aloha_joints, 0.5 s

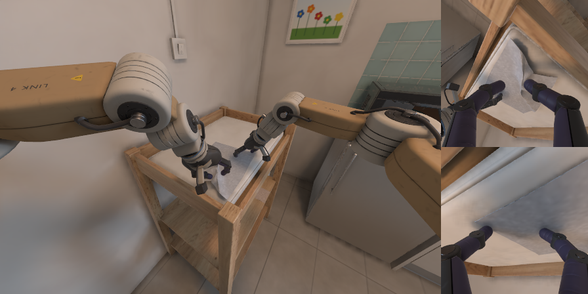R joints 101 26 -95 69 -62 -9 29, 630 -221 918, 55 13 -83, -23 97 0, 67, tips 0 -40 146, 0 44 146. L joints 117 -1 -90 89 -70 1 91, 439 -60 995, 37 -34 -86, 14 94 -32, 26, tips 0 22 146, 0 -21 147. Torso joints 416. Head -10 33. Camera 118 -17 1305, 82 -15 -55, -17 -98 0
[2.046, -0.024, -1.573, 1.555, -1.215, 0.012, 1.583, 0.21, 0.000, 0.022, 0.146, 0.000, -0.021, 0.147, 1.764, 0.452, -1.651, 1.198, -1.079, -0.165, 0.499, 0.53, 0.000, -0.040, 0.146, 0.000, 0.044, 0.146, 0.416, -0.175, 0.578]

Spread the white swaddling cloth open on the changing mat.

[2.104, -0.026, -1.647, 1.427, -1.188, 0.142, 1.153, 0.21, 0.000, 0.022, 0.146, 0.000, -0.021, 0.146, 1.761, 0.451, -1.653, 1.197, -1.079, -0.164, 0.497, 0.51, 0.000, -0.039, 0.145, 0.000, 0.042, 0.147, 0.416, -0.175, 0.578]
